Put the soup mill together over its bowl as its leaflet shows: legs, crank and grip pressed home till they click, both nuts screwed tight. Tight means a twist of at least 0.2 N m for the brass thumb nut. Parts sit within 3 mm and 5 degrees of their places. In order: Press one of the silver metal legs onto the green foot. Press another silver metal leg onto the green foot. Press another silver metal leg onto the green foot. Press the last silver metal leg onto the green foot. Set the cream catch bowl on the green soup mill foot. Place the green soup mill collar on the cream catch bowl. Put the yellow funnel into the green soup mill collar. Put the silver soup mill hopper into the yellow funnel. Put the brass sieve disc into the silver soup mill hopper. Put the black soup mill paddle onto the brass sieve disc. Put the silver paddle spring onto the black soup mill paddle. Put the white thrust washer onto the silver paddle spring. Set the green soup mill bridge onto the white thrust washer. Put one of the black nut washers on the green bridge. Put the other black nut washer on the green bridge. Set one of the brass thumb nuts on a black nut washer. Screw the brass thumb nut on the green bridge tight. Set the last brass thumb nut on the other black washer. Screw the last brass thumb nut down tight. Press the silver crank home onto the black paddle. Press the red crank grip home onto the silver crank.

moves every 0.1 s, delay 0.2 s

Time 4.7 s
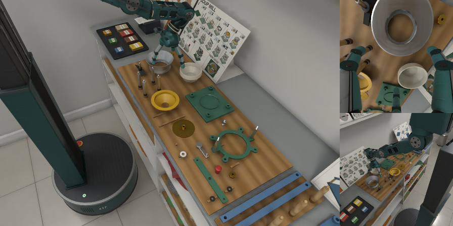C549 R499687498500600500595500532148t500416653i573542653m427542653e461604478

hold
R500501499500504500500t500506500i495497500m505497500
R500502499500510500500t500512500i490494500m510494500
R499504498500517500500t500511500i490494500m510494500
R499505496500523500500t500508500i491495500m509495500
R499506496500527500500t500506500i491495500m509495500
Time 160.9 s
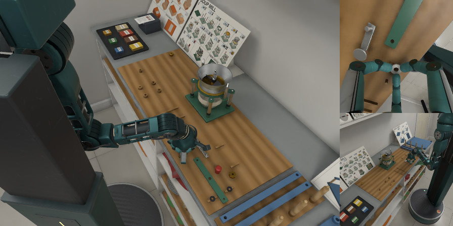C549 R514711376500600500412500452020t500481636i516509636m485509636e434665365

R512470527500494500500
R517465537500493500500
R520462543500491501500
R520460545500490501500
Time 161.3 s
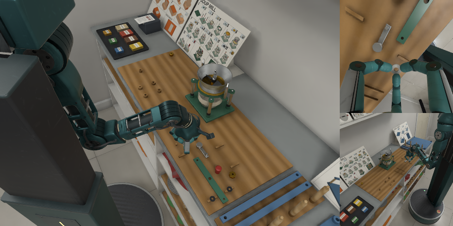C549 R518699384501600500415500447020t500481636i516509636m485509636e444665367

R520460545500491500500
R520460546501491500500
R521461547501490500500
R522463548500490500500
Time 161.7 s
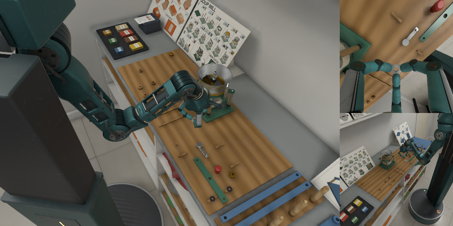C549 R527682403501600499423500436020t500481636i516509636m485509636e462659376

R522465549500490500500
R523467551501489500500
R522470551501489500500
R520475547501490500500
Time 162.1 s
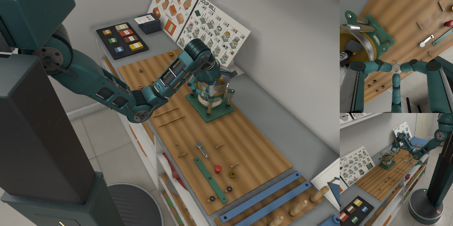C549 R538665427500600499435500424020t500481636i516509636m485509636e479646390

R518479541501491499500
R515485532501493499500
R511492523501495499500
R506503512
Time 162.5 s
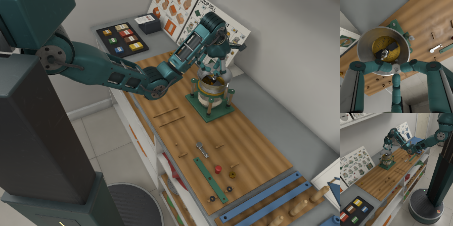C549 R546656444500600499446500416020t500481636i516509636m485509636e488633400

R502510505
R500509501500500500500
hold
hold
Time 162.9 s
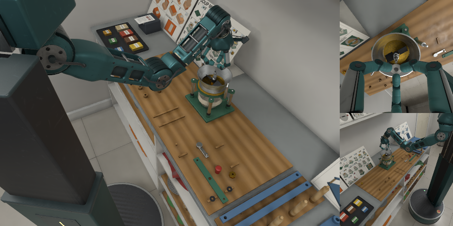C549 R547658448500600500448500415020t500481636i516509636m485509636e489631402

hold
R500507499501500500500
R500515499
R500517499
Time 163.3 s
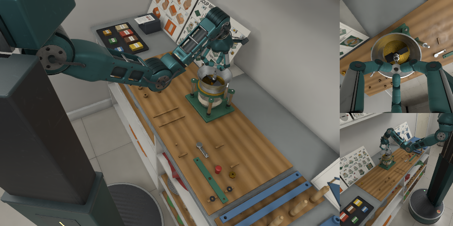C549 R547659447500600500448500415020t500481636i516509636m485509636e488632401

R500515500
R500513500
R500514500
R500513500
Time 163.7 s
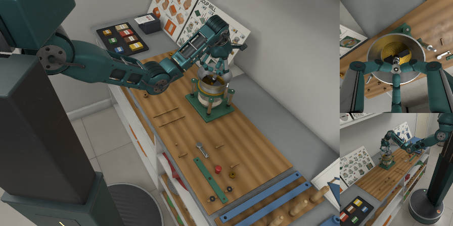C549 R547666447500600500448500415020t500481636i516509636m485509636e487634400

R500511500t500503498i495496497
R500506500i495496497
Ri496496497
Ri496496497
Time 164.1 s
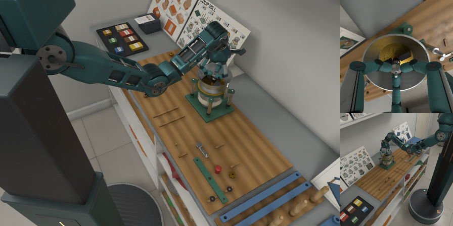C549 R547670447500600500448500415020t500481636i516509636m485509636e486636399

Ri496496497
Rt500502499i497497498m503498498
Rt500501499i499499499m501499499
Rt500499500i501500500m499500500
Rt500498500i501501500m499501500
Rt500497500i502501500m498501500
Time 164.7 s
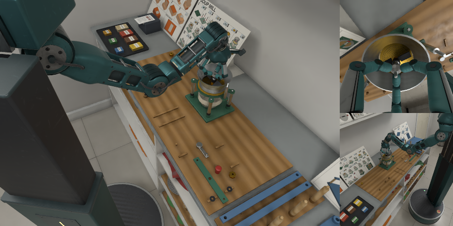C549 R547670447500600500448500415020t500480636i516509636m485509636e486636399

Rt500497500i503502500m497502500
Rt500493500i507504500m492505500
Rt500495500m493504500
hold
hold
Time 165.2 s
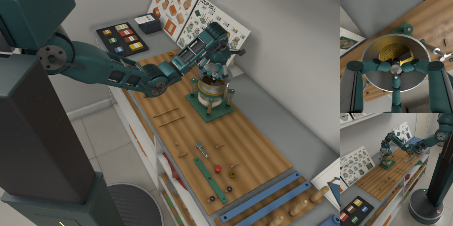C549 R547670447500600500448500415035t500473636i522513636m478513636e486636399

hold
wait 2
R500497500
R500491500e499492500
R500483500e499484500
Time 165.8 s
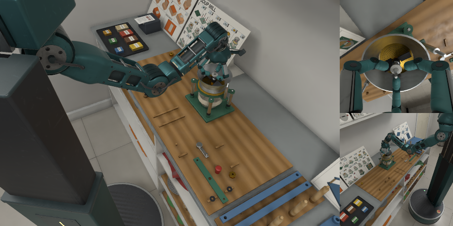C549 R547669447500600500448500415038t500473636i523514636m476514636e486636399

R500477500e500479500
R499476499e500479500
R499479500e499480500
R500487500e498483499
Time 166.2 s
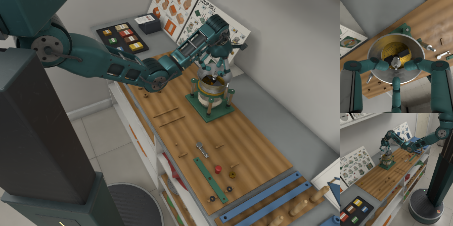C549 R547660447500600500448501415038t500473636i523514636m476514636e486628400

R500495500
hold
hold
hold
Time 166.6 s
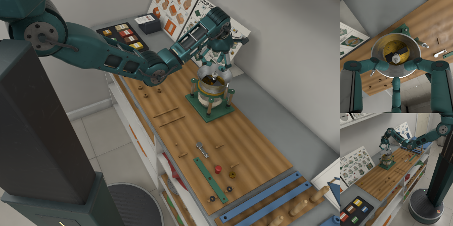C549 R547658447500600500448500415038t500473636i524514636m476514636e485624399

hold
R498502492500502500500
R496506482500503500500
R494511469500505500500
R493513460500507500500
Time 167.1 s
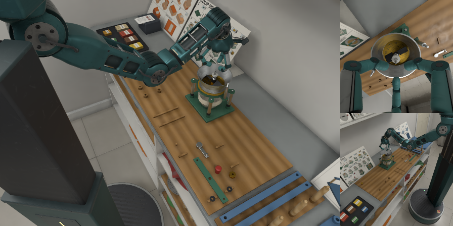C549 R546659444500600500446500416038t500473636i523514636m476514636e484626397

R491516451500509500500
R490519446500509500500
R489521444500510500500
R489522443499510501500
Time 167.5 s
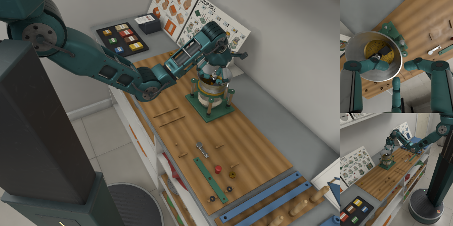C549 R543664427501600501437501422038t500473636i524514636m476514636e477637386

R489523443499510501500
R489524443499510500500
R489524444499510500500
R489523444499509500500
